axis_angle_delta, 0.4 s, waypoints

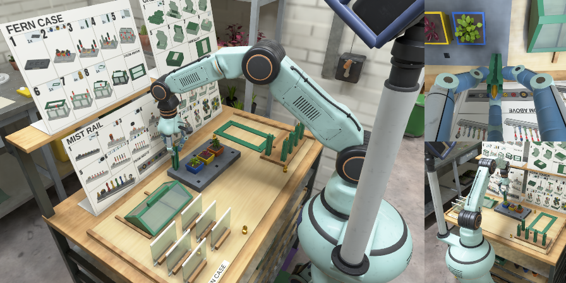R 595 92 133, -4 -3 -100, 56 83 -5, 18, tips 0 -18 147, 16 9 147, -13 7 146. Base. Camera -25 793 810, 44 -69 -57, -84 -54 0

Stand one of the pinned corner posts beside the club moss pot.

position: 0.0 0.0 -1.2; gripper: 0.2; thumb: 0.1 0.9 -0.4; index: -1.0 -1.0 -0.6; middle: 0.4 -0.3 -0.2
base: 0.0 0.0 0.0
